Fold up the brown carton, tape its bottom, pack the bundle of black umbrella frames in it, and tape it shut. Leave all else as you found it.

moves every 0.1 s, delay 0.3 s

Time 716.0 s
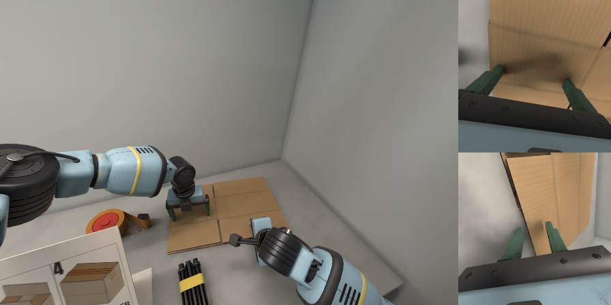C534 R520636335488578562485437577040e590614263 L465638351503600501599496517110e418547300 E500534

R499501505
R499500505
hold
R499498504
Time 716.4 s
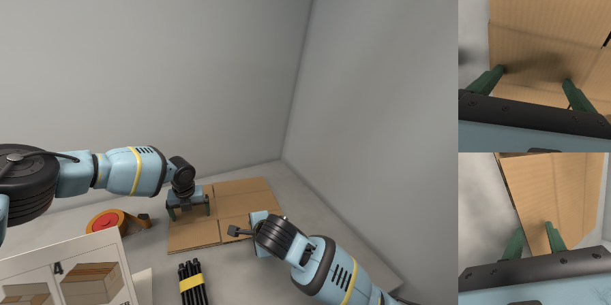C534 R519636337489582556485443581040e588613267 L465638351503600501599496517110e418547300 E500534

R499495503
R499493503
R498492503503500501500
R498490503504500501500
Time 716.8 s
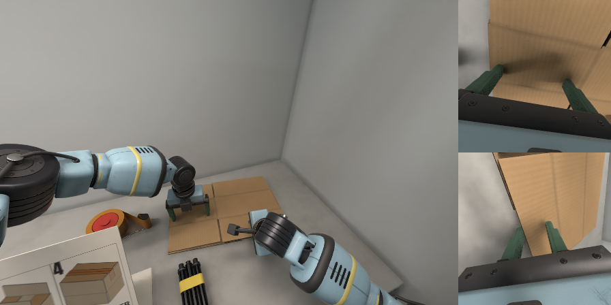C534 R519636337489582556485443581040e587612267 L465638351503600501598496517110e418547300 E500534

R498490503505500501500
R498493503
hold
hold
